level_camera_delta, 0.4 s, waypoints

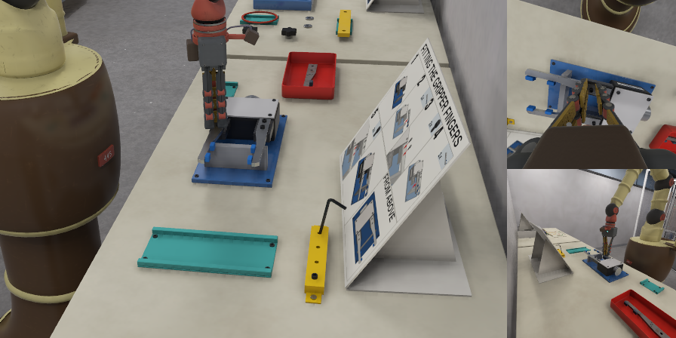R -86 601 1251, 1 100 0, -14 0 99, 16. Base. Camera 691, -1 50 86, 100 1 0

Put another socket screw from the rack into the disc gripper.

R501469499500499500500 B500500500
